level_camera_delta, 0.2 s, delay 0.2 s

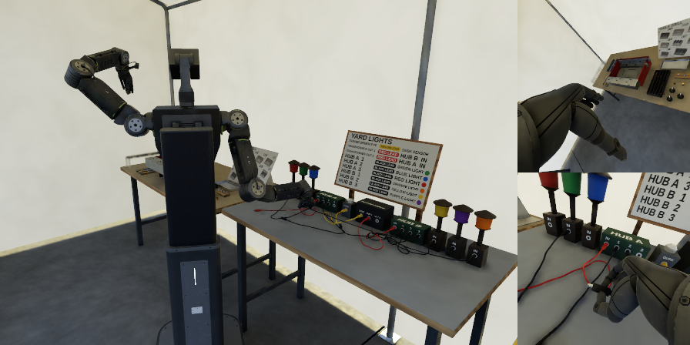R 229 690 1704, -30 88 37, 77 0 64, 3, tips 14 27 90, 15 47 92, 5 38 53, -8 36 47, -18 35 43. L -674 105 1855, 0 100 0, 17 0 -99, 81, tips 13 10 103, 18 -89 104, 3 -90 105, -11 -90 102, -24 -88 86. Base. Camera 1570, 0 28 96, 100 0 0

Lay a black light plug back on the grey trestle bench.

R492500510500501500497t501507497i501493496m500500500r500500500l500500501 L500500500 B500500500
